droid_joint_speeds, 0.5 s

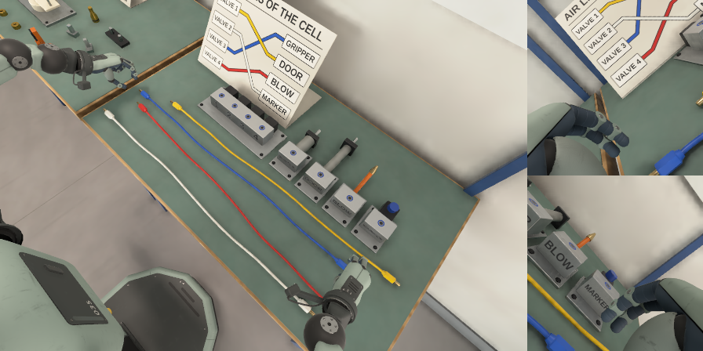R joints 119 83 53 121 25 32 -70, 528 -342 71, 40 3 -91, 91 -2 40, 30, tips 12 18 104, 20 60 105, 5 61 105, -9 34 56. L joints 133 91 46 94 36 -3 -80, 519 481 68, 27 -18 -94, -96 -5 -27, 30, tips 13 -18 104, 20 -60 105, 5 -61 105, -8 -34 56. Torso joints 674. Base. Camera 292 -237 738, 37 26 -89, 68 -73 7

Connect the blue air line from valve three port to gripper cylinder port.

[-0.01, -0.67, 0.05, -0.49, 0.69, -0.39, 0.49, 0.63, 0.000, 0.000, 0.000, 0.000, 0.000, 0.000, 0.000, 0.000, 0.000, 0.000, 0.000, 0.000, -0.15, -0.58, -0.10, -0.06, 0.23, 0.27, 0.26, 0.62, 0.000, 0.000, 0.000, 0.000, 0.000, 0.000, 0.000, 0.000, 0.000, 0.000, 0.000, 0.000, 0.000, 0.000, 0.000, 0.000]
